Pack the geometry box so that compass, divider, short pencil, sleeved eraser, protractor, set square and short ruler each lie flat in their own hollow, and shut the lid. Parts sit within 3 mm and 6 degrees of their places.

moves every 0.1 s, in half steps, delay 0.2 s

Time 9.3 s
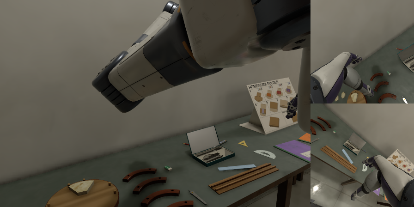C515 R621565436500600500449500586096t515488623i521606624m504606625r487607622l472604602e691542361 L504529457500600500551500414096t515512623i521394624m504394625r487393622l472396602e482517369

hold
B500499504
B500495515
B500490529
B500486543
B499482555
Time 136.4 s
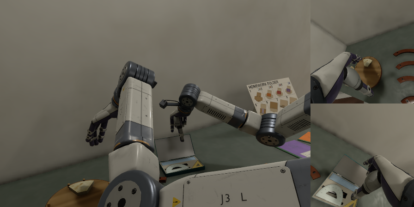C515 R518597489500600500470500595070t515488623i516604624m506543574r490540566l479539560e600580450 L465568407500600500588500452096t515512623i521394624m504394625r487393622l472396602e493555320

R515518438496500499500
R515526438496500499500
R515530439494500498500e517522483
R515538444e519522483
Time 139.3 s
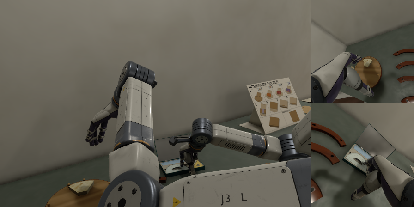C515 R525624461502600494470506595070t515488623i516604624m506543574r490540566l479539560e613594437 L465568407500600500588500452096t515512623i521394624m504394625r487393622l472396602e493555320

Ri500503499
hold
hold
hold
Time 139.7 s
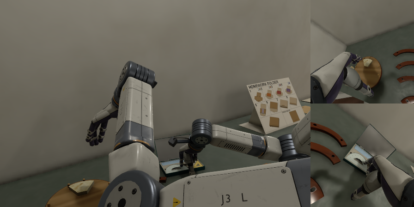C515 R525625460502600495470506595072t515488623i515606623m506543574r490540566l479539560e612594436 L465568407500600500588500452096t515512623i521394624m504394625r487393622l472396602e493555320

R500490500
R499474502
R497446508i500499500
R495424513
R493410527
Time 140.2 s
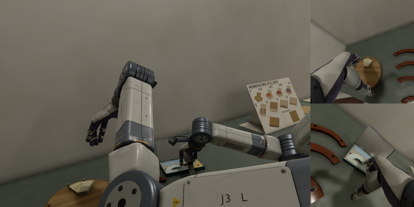C515 R524623460502600495470506595072t515488623i515607623m506543574r490540566l479539560e612594437 L465568407500600500588500452096t515512623i521394624m504394625r487393622l472396602e493555320

R492410542502500501500
R486420559
R481434572504500499500
R477452583
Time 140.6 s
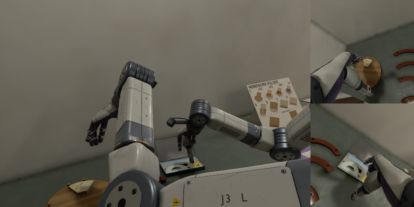C515 R523606465501600495470505595072t515488623i515606623m506543574r490540566l479539560e607590442 L465568407500600500588500452096t515512623i521394624m504394625r487393622l472396602e493555320

R477470589504500501500e480462533
R478492588504500501500
R478510581506500502500
R483528560
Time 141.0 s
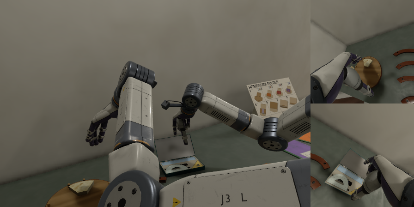C515 R519596481502600497470503595072t515488623i515606623m506543574r490540566l479539560e600582448 L465568407500600500588500452096t515512623i521394624m504394625r487393622l472396602e493555320

R488536540
R495528520
hold
R500502500
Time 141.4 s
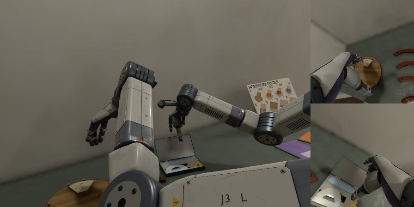C515 R516599494501600499470501595072t515488623i515606623m506543574r490540566l479539560e598579450 L465568407500600500588500452096t515512623i521394624m504394625r487393622l472396602e493555320

R500500500502500501500
hold
hold
hold
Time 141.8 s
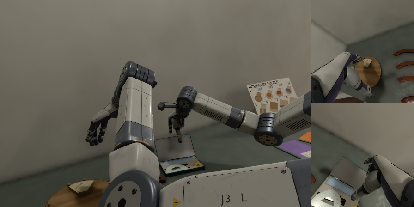C515 R515601495501600500470501595072t515488623i515606623m506543574r490540566l479539560e599579450 L465568407500600500588500452096t515512623i521394624m504394625r487393622l472396602e493555320

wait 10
R501514496
R503528491502500501500
R505540485
R506538483501500503500
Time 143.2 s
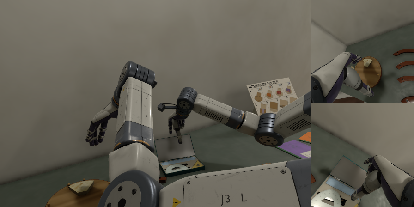C515 R516603495501600500470500595072t515488623i515606623m506543574r490540566l479539560e599580450 L465568407500600500588500452096t515512623i521394624m504394625r487393622l472396602e493555320

R512516472
R515488463
R517476451i500498501
R518478447
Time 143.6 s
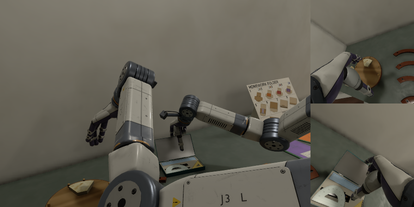C515 R517608491499600501470499595072t515488623i515607623m506543574r490540566l479539560e602583448 L465568407500600500588500452096t515512623i521394624m504394625r487393622l472396602e493555320

R517488446
R516496448
R514504448e514512490
R517510446i500499500e517512489
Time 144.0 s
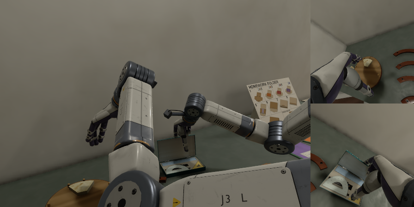C515 R521604480499600501470499595072t515488623i515606623m506543574r490540566l479539560e606586446 L465568407500600500588500452096t515512623i521394624m504394625r487393622l472396602e493555320

R516518448
R515526450i500501500
R516530455i500501500
R515532458
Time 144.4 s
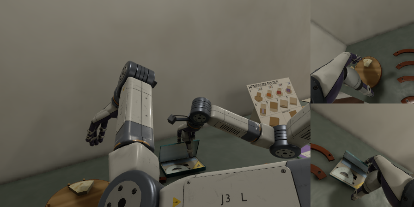C515 R524606470499600501470499595071t515488623i515605624m506543574r490540566l479539560e609589443 L465568407500600500588500452096t515512623i521394624m504394625r487393622l472396602e493555320

R513536462
R510538465
R507540473
R507538479
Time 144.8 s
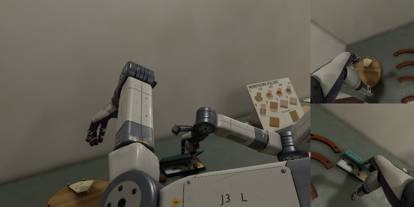C515 R527613461499600501470499595072t515488623i515606624m506543574r490540566l479539560e613592439 L465568407500600500588500452096t515512623i521394624m504394625r487393622l472396602e493555320

R505534487
R503530491
R500524494
R499520496
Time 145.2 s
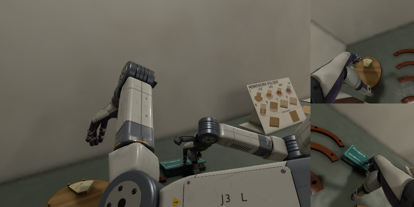C515 R528620458499600501470499595072t515488623i515606624m506543574r490540566l479539560e616595436 L465568407500600500588500452096t515512623i521394624m504394625r487393622l472396602e493555320

R501512498
hold
R500500500
hold
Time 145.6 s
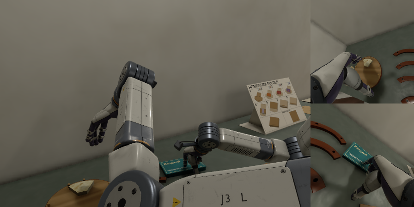C515 R528624457500600501470499595072t515488623i515606624m506543574r490540566l479539560e617596434 L465568407500600500588500452096t515512623i521394624m504394625r487393622l472396602e493555320

hold
R501474498
R502446494e486490516
R505426491e483486519
R509424486e481486517
R514422484
